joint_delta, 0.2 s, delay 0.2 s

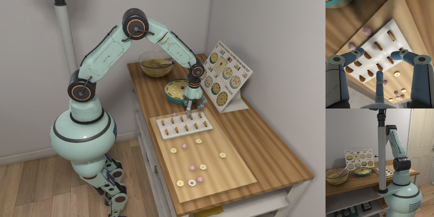R joints 7 34 97 1 44 61, 522 -65 104, 1 0 -100, 36 -93 0, 65, tips 0 -49 147, 32 18 139, -31 18 139. Torso joints 320. Base. Camera 104 -980 921, 21 74 -63, 96 -27 0

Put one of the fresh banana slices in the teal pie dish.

R617529486511487295479t500519487i493496494m505497494 B500500500
